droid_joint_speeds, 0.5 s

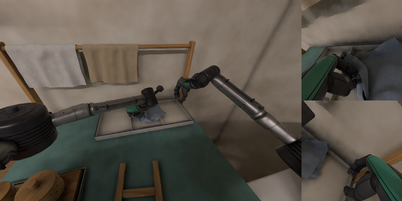R joints 66 45 -43 92 52 -70 20, 644 -225 107, 14 3 -99, 97 22 14, 31, tips 15 24 125, 24 70 126, 7 69 125, -10 41 66, -21 39 60. L joints 92 11 -93 77 46 -93 118, 606 7 24, 16 -9 -98, -68 -73 -4, 0, tips 16 -41 123, 23 -53 125, 6 -54 124, -10 -43 56, -22 -41 52. Torso joints 241. Base. Head -6 26. Camera 149 -9 423, 83 -9 -55, -10 -100 1

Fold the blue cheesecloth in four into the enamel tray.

[0.00, 0.00, 0.00, 0.00, 0.00, 0.00, 0.00, 0.68, 0.000, 0.000, 0.000, 0.000, 0.000, 0.000, 0.000, 0.000, 0.000, 0.000, 0.000, 0.000, 0.000, 0.000, 0.000, 0.03, 0.07, 0.02, 0.10, 0.01, 0.02, -0.09, 1.00, 0.000, 0.000, 0.000, 0.000, 0.000, 0.000, 0.000, 0.000, 0.000, 0.000, 0.000, 0.000, 0.000, 0.000, 0.000, 0.000, 0.000, 0.000, 0.000, 0.00, 0.00]
